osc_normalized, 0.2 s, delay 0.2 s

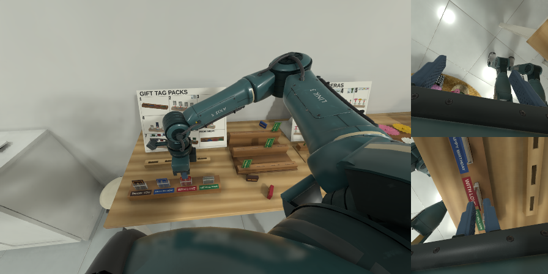R 380 -104 111, 1 -1 -100, 92 -38 1, 15. L 352 378 213, 0 0 -100, 0 -100 0, 110. Base. Head -28 42. Camera 103 -39 530, 65 -35 -67, -47 -88 0

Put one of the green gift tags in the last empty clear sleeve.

[-0.009, -0.044, 0.010, 0.000, 0.000, 0.000, 0.72, 0.000, 0.000, 0.000, 0.000, 0.000, 0.000, -1.00, 0.000, 0.000, 0.000, 0.000, 0.000]
